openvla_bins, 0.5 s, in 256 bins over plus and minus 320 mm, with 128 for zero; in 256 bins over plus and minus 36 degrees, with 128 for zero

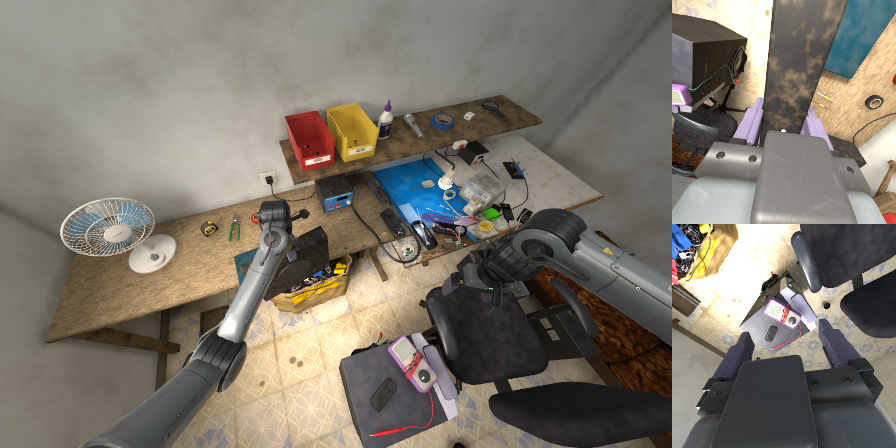R 350 186 605, 0 57 82, 98 16 -11, 94. L -163 91 773, 0 57 82, -52 -70 49, 54. Base. Camera 1813, 0 -57 -82

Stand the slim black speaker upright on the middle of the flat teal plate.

128 128 128 128 128 128 255 114 123 132 128 131 132 119 128 128 128
